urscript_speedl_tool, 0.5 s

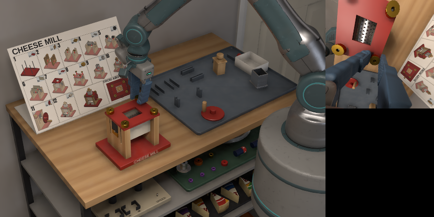R -80 1009 1452, -5 100 6, -64 -8 77, 24. Base. Camera 1165, 0 59 81, 100 -1 0

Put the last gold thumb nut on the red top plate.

speedl(in_tool([-0.011, 0.002, 0.000, 0.00, -0.06, 0.74]), a=5)
rq_move(255)
set_base([0.000, 0.000, 0.000])
